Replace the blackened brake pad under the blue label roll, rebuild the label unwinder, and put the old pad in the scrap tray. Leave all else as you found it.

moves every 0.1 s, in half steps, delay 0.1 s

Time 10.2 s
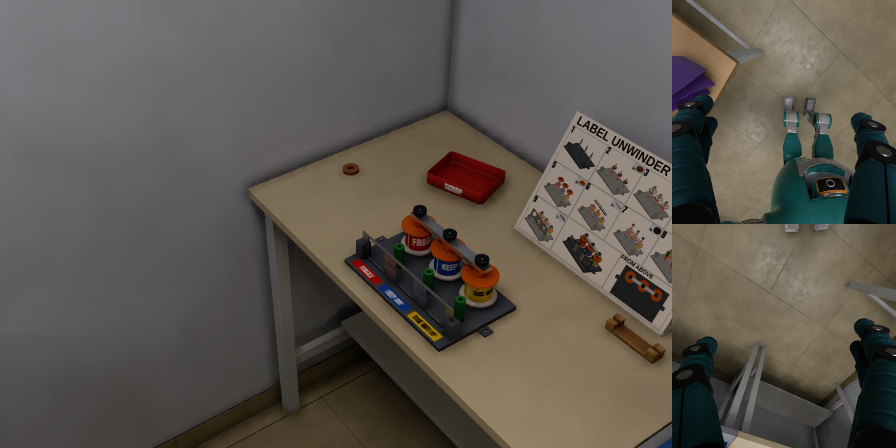C538 R475762347500600499407500536126t500425646i512574647m488574647e529739308 L402759392501600500593499464126t500575645i512426647m488426647e337736385

hold
R500494500 L500494500
R501478498e498482499 L499478498e499478496
R499460498502500501500e497462495 L499458498502500499500e496456491
R499448498502500499500e496450493 L501446498e499448489
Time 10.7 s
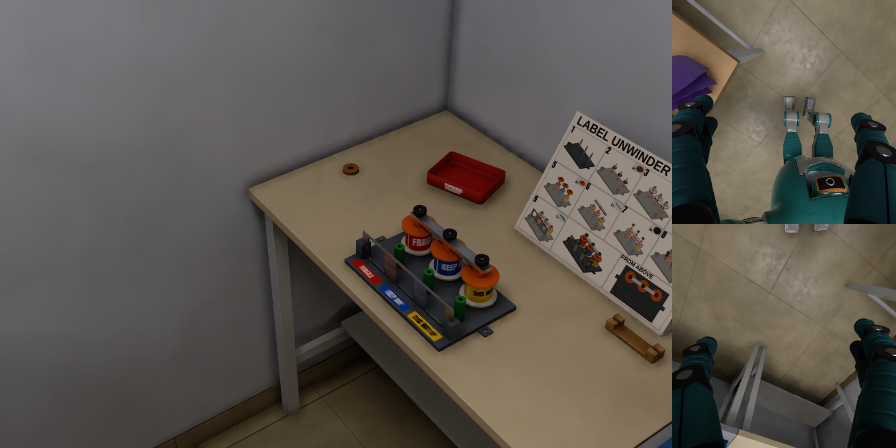C538 R475759347500600499407500536126t500425646i512574647m488574647e529737308 L402756392501600500593499464126t500575645i512426647m488426647e337735385

R501446498e493450496 L501446498e504452493
R500448500e493452494 L500450500e504454493
R499458502e495458495 L499458502e502456492
R501472502e498466493 L499474502e498464493
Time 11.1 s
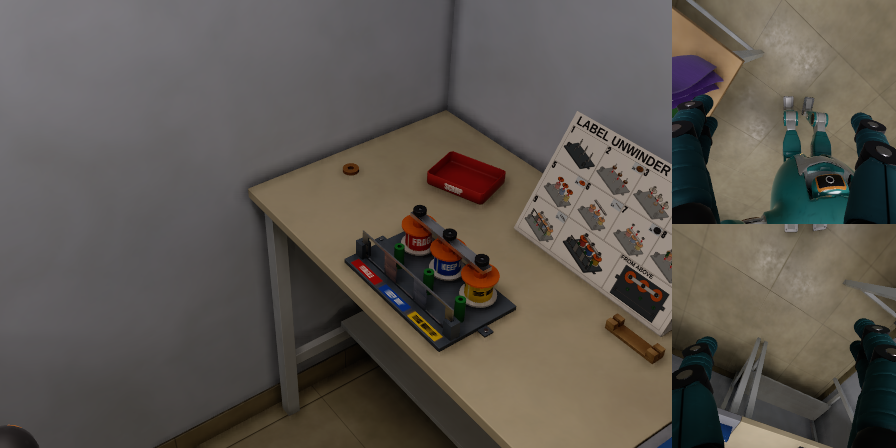C538 R475747347501600500407500536126t500425646i512574647m488574647e528726306 L402744392501600501593499464126t500575645i512426647m488426647e337723383

R501490502498500501500e502480494 L501492502498500501500e497478495
R501502502 L501504502e500494500
hold
hold
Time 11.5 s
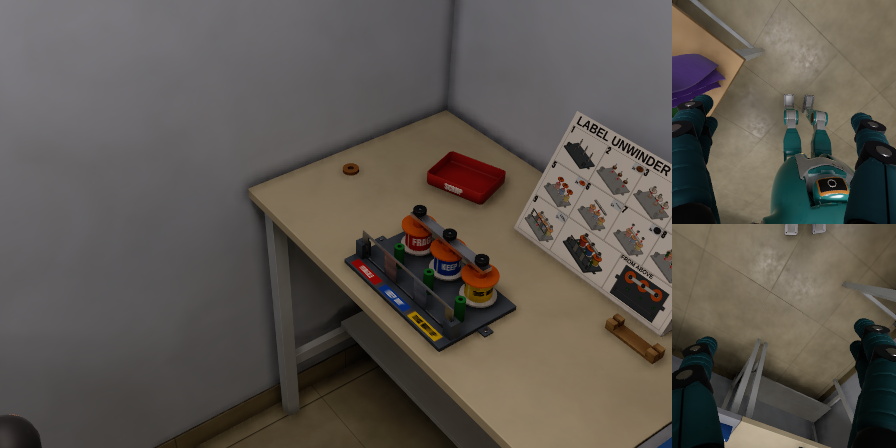C538 R475746347500600499407500536126t500425646i512574647m488574647e527721305 L402743392501600499593499464126t500575645i512426647m488426647e337718382

hold
hold
R500500500 B502500500
B507500499
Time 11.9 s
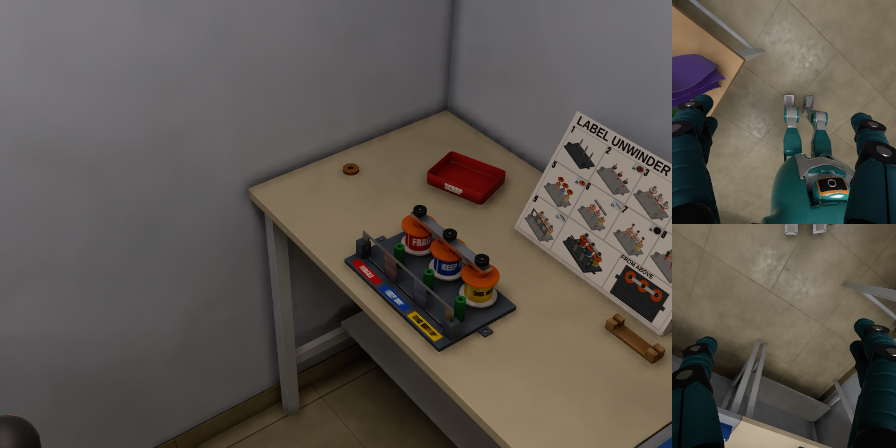C538 R475745347500600499407500536126t500425646i512574647m488574647e527721305 L402742392501600500593499464126t500575645i512426647m488426647e337719382

B514499498
B520499498
B526499498
B532499497
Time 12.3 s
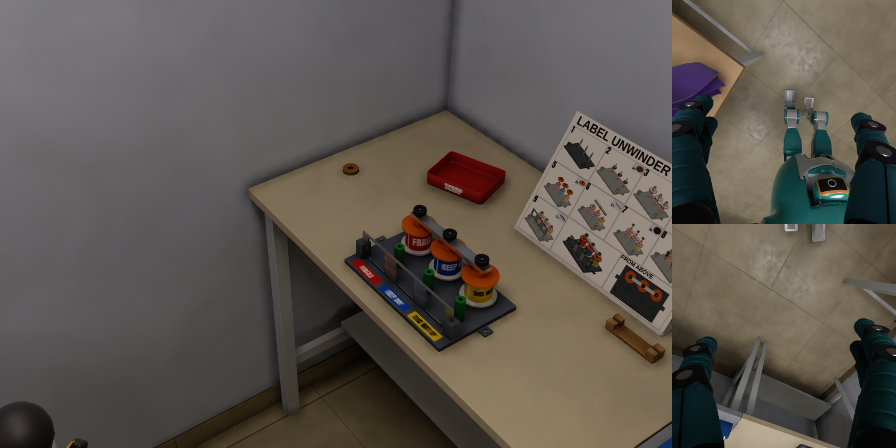C538 R478745353500600499407500536126t500425646i512574647m488574647e530721310 L405742398501600500593499463126t500575645i512426647m488426647e339719387

B537499496
B542499495
B547498495
B552498495
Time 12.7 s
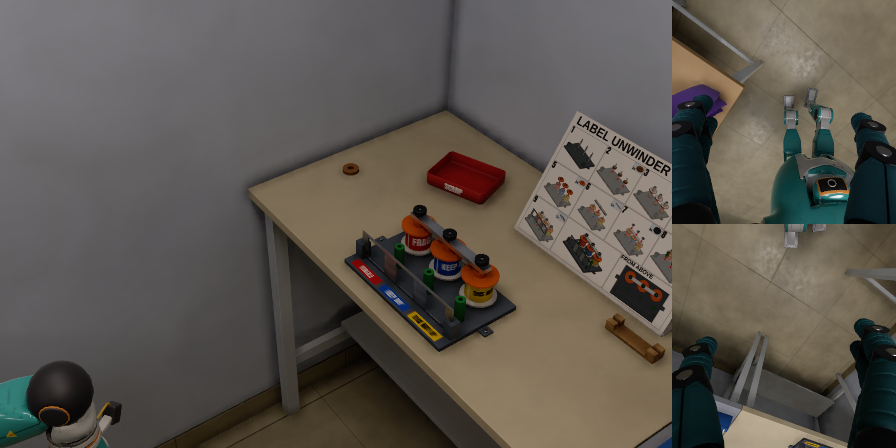C538 R486745367500600499407500537126t500425646i512574647m488574647e536721323 L414742414501600500593499462126t500575645i512426647m488426647e347719402

B557498494
B560498494
B563497493
B566497493
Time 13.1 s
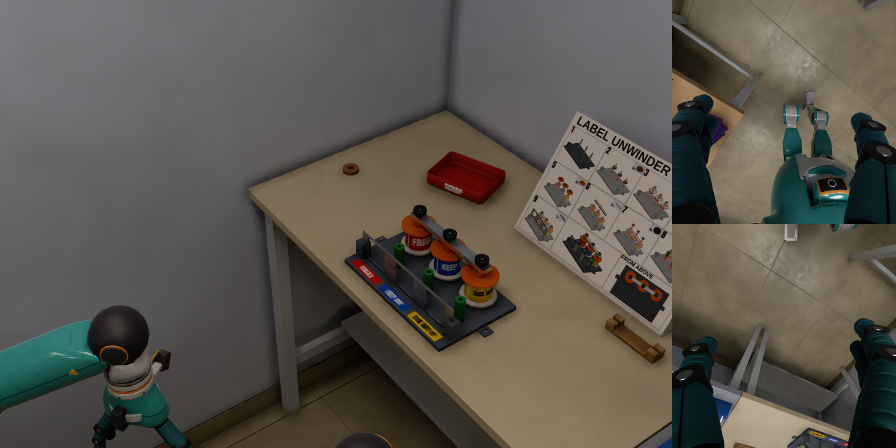C538 R498745389500600499408500539126t500425646i512574647m488574647e547721342 L426742437501600500592499461126t500575645i512426647m488426647e359719425

B568497493
B570497493
B573497492
B573497492
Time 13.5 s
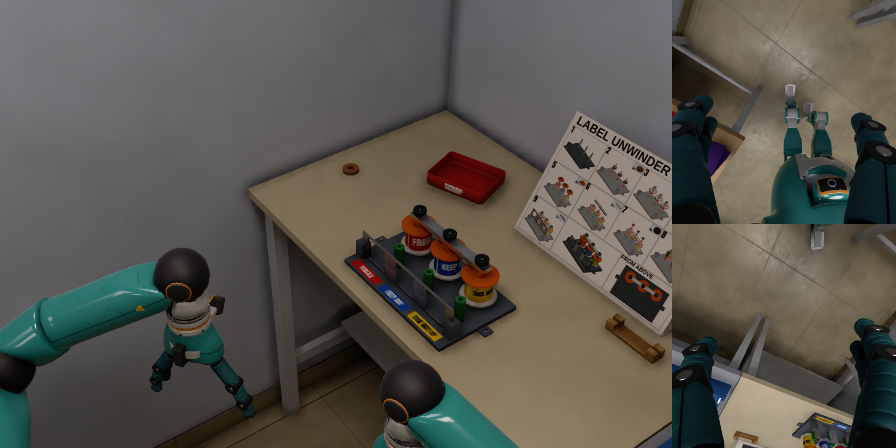C538 R512745414500600499409500541126t500425646i512574647m488574647e560721366 L442742463501600500591499459126t500575645i512426647m488426647e374719453

B574497492
B573497493
B572497493
B571497493
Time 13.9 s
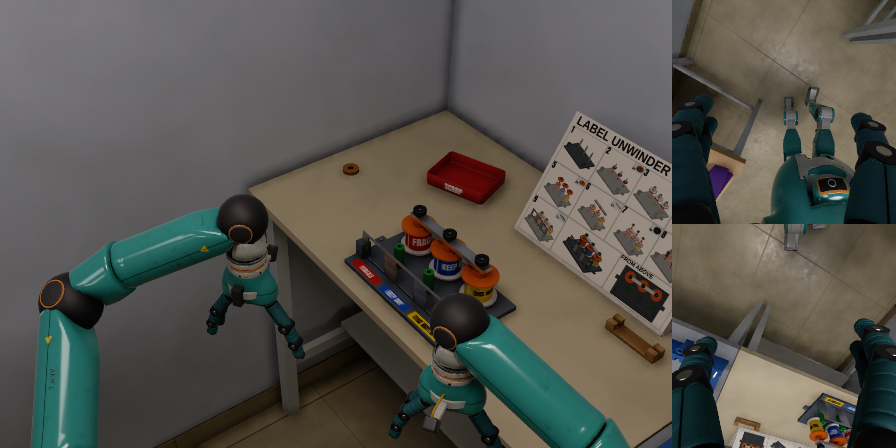C538 R529745441500600499410500543126t500425646i512574647m488574647e575721392 L459742492501600500590499457126t500575645i512426647m488426647e391719483

B570498492
B568498493
B566497493
B562497494
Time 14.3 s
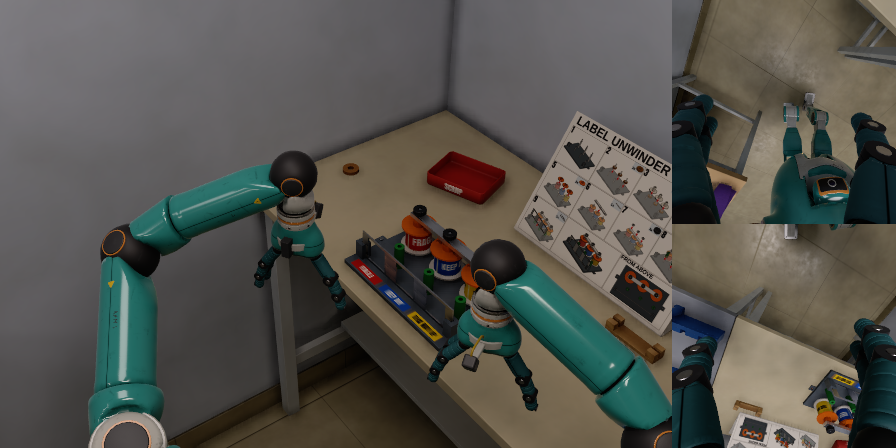C538 R544745466500600499411500545126t500425646i512574647m488574647e590721416 L476742518501600500589499455126t500575645i512426647m488426647e408719511

B558498494
B554498494
B550498494
B545498495
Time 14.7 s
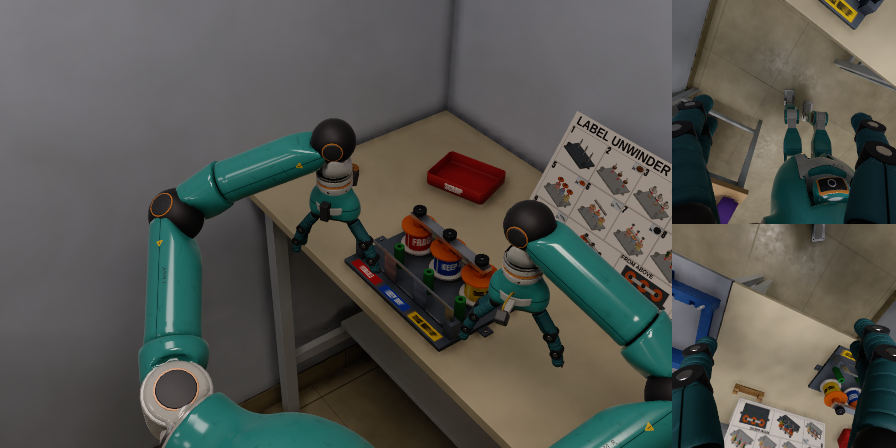C538 R558745486500600499412500547126t500425646i512574647m488574647e603721436 L491742540501600500588499453126t500575645i512426647m488426647e423719535

B540499496
B535499497
B529499497
B523499498
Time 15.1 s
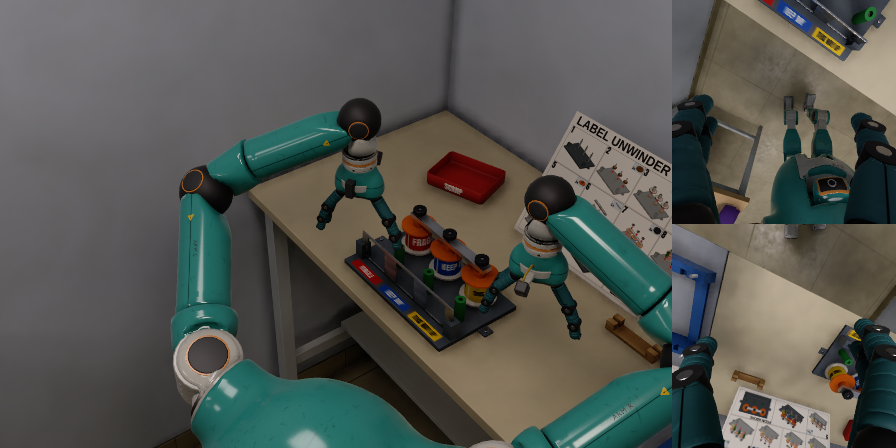C538 R567746500500600499412500548126t500425646i512574647m488574647e613721450 L501742554501600499588499452126t500575645i512426647m488426647e434719551

B517499498
B511500499
B505500499
B502502498
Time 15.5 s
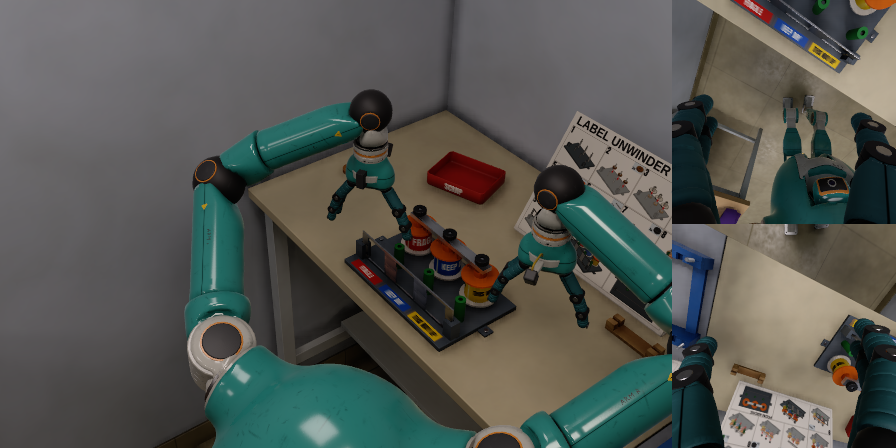C538 R571746505500600499412500548126t500425646i512574647m488574647e617721456 L505742560501600499587499451126t500575645i512426647m488426647e438719558

B503505494
B506509490
B509514485
B512518480
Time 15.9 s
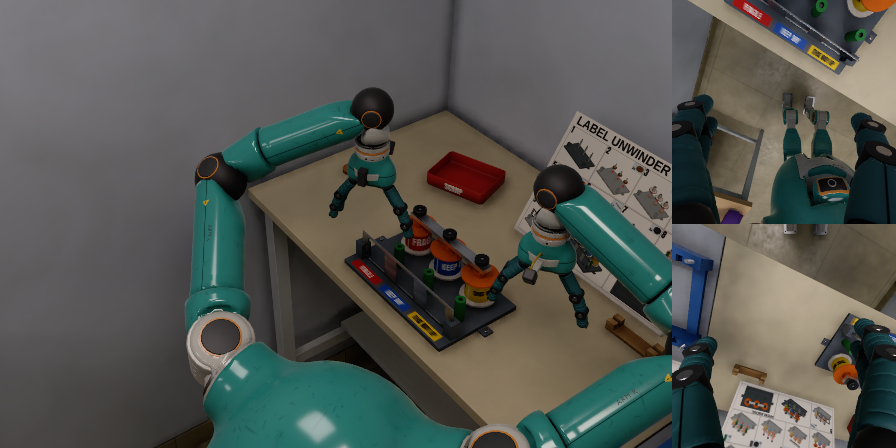C538 R571745506500600499413500550126t500425646i512574647m488574647e616721456 L506742562501600500586499450126t500575645i512426647m488426647e439718561

B514522476
B516526472
B518529469
B520531466
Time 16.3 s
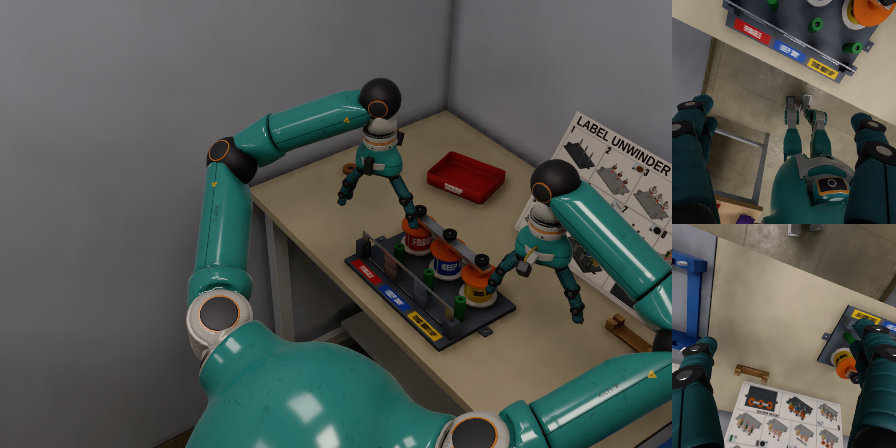C538 R570745509500600499418500557126t500425646i512574647m488574647e612721457 L510742570501600500582499443126t500575645i512426647m488426647e443719574

B522533463
B523534461
B524536460
B524537459
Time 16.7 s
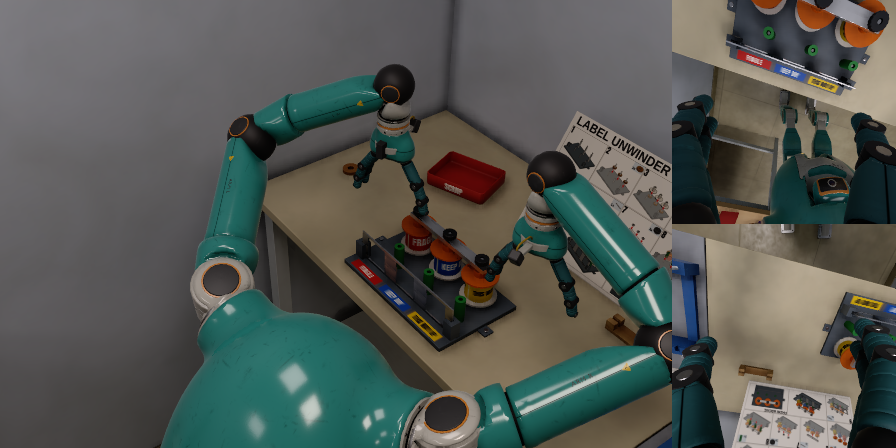C538 R570745515500600499425500566126t500425646i512574647m488574647e606721458 L517742582500600499575499434126t500575645i512426647m488426647e451719593

B525537459
B525537459
B524536460
B522534461
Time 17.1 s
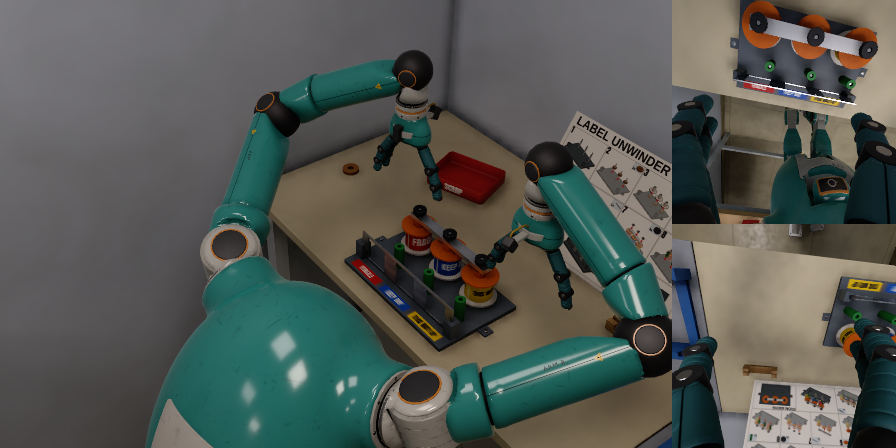C538 R571745522500600499433500574126t500425646i512574647m488574647e599721460 L526742595500600499566499425126t500575645i512426647m488426647e462718613

B521533463
B520531466
B519528469
B517525472
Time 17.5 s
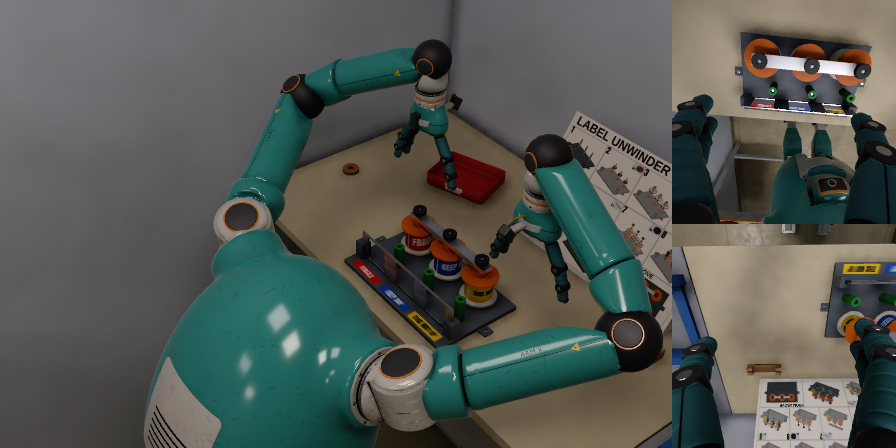C538 R572745527500600499442500581126t500425646i512574647m488574647e593721463 L536742605500600499558499418126t500575645i512426647m488426647e474719630

B514522476
B511518480
B509514484
B506510489
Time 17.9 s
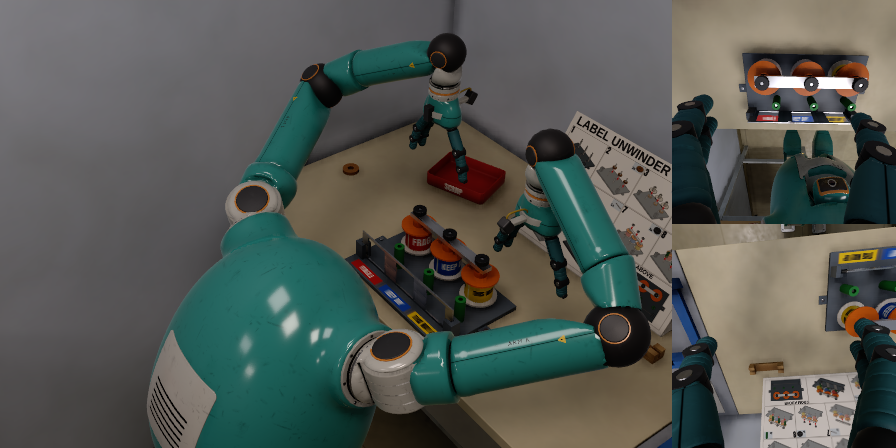C538 R573745530499600499448500585126t500425646i512574647m488574647e589721465 L542742610500600499552499415126t500575645i512426647m488426647e483719641

B503506494
hold
hold
hold
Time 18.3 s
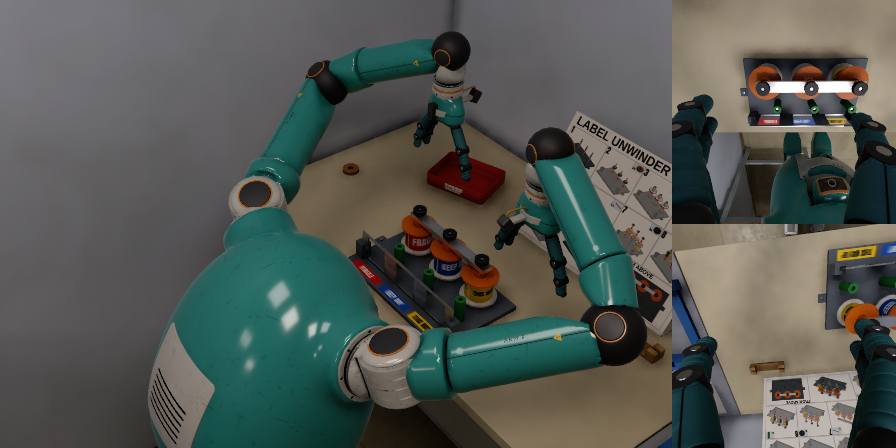C538 R573745531499600499449500586126t500425646i512574647m488574647e588721466 L544742612500600499551499414126t500575645i512426647m488426647e486719644

hold
hold
hold
hold
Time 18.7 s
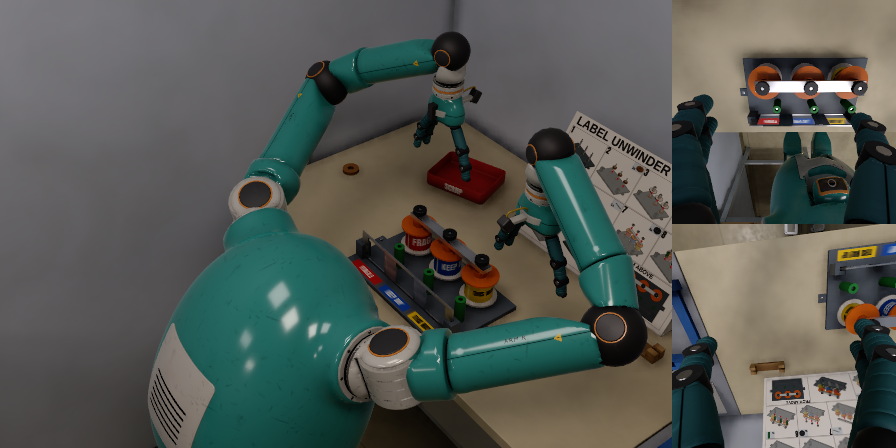C538 R573745531499600499449500586126t500425646i512574647m488574647e588721465 L544742611500600499551499414126t500575645i512426647m488426647e486719644

R495510517500530500500t500502500i500498500m500498500e492478500 L495512503500528500500t500497500i500503500m500503500e484492504
R490520537500562500500t500511500i500489500m500489500e482454503 L492526506500558500500t500489500i500511500m500511500e469484506
R486526550502584501500t500512500i500488500m500488500e480448513 L487536511500576500500t500488500i500512500m500512500e459476505
R486530556502594501500t500510499i500489499m500489499e488466530 L484542512499586502500t500490500i500511500m500511500e466490509
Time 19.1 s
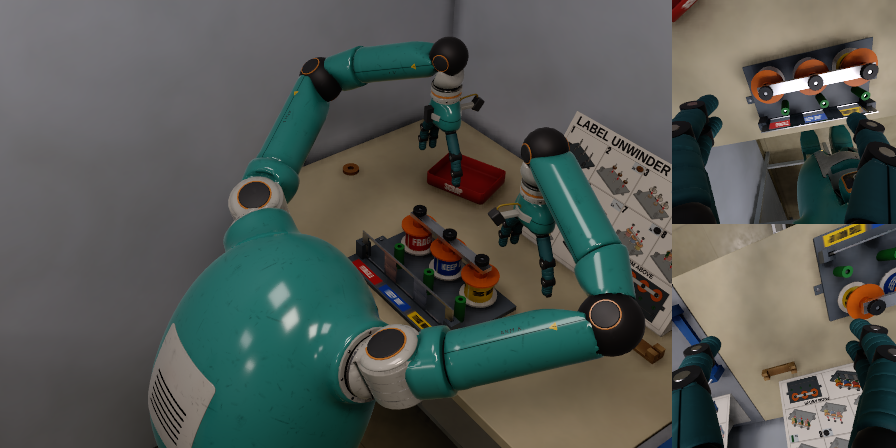C538 R572748536500600499477501597118t500432646i512567647m488567647e586717466 L543746612500600500525500403117t500568646i512433647m488433647e483717644

R486532558502600501500t500507499i500490499m500490499e495480542 L485542510498594501500t500492500i500511500m500511500e475512514
R488532559502600501500t500506500i500489500m500489500e495486546 L487544511498594499500t500494500i500511500m500511500e483526518
R486532558502600501500t500506500i500488500m500488500e495488546 L487542511500594500500t500494500i500511500m500511500e483532518
R484532558502602501500t500506500i500487500m500487500e492488550 L485542508500594500500t500494500i500511500m500511500e485528517
